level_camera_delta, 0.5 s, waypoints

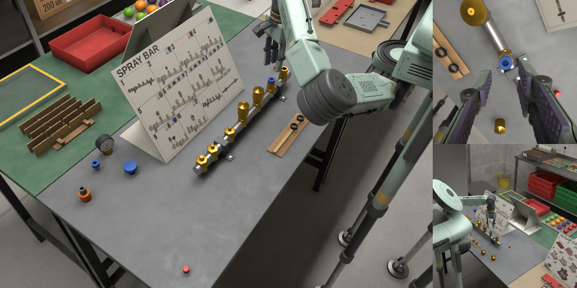R 181 667 932, 0 100 0, -43 0 90, 33. Base. Camera 830, 0 75 67, 100 0 0

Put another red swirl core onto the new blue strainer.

R500500500 B499523500
